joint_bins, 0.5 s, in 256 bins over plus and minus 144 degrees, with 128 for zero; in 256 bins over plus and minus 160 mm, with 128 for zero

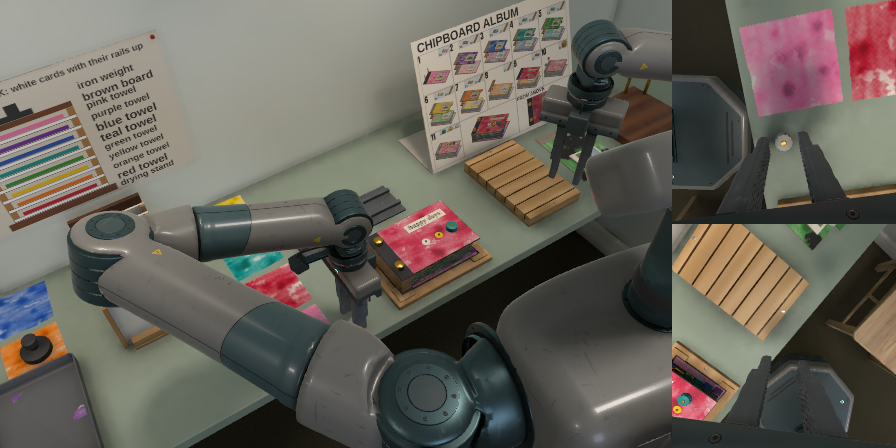R joints 87 52 -74 124 -84 102 -59, 492 -252 166, 0 0 -100, -74 -67 0, 32. L joints 96 45 -112 134 -99 74 10, 434 199 28, 0 0 -100, 98 19 0, 36. Torso joints 626. Camera -182 380 966, 66 -18 -73, -33 -94 -7

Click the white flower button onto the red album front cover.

128 128 128 128 128 128 128 63 127 128 127 128 127 127 128 71 129
